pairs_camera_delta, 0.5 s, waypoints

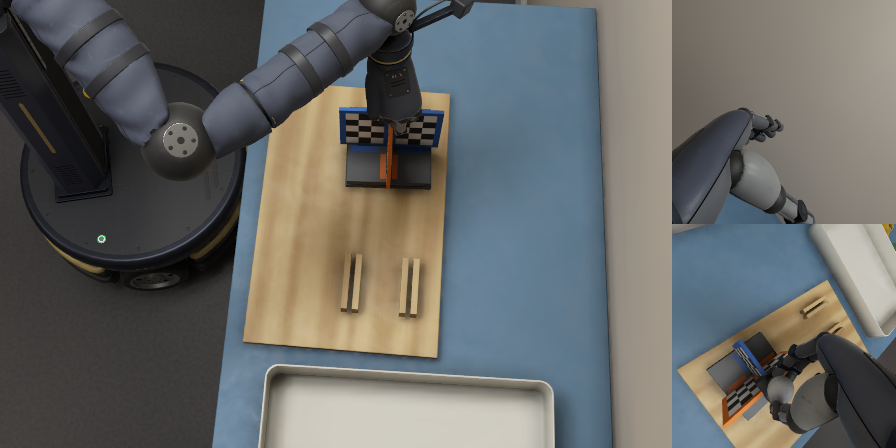R 86 -186 1341, -11 -5 99, 27 96 7, 24, tips 11 26 124, 24 64 125, 6 67 125, -10 43 55, -22 42 51. L 41 -643 1346, 59 70 -40, -81 55 -23, 96, tips 15 12 123, 21 -106 124, 4 -106 125, -13 -107 122, -28 -104 102. Camera 1375, -2 -36 -93

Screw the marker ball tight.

R: position x=+0 y=+1 z=+0 rotation rx=-0.2 ry=+0.1 rz=+0.7 grip=+16 thumb thumb_x=+1 thumb_y=-10 thumb_z=+0 index index_x=+0 index_y=+11 index_z=+0 middle middle_x=+0 middle_y=+9 middle_z=+0 ring ring_x=+0 ring_y=-1 ring_z=+2 little little_x=+0 little_y=+0 little_z=+0 | L: position x=+0 y=+0 z=+0
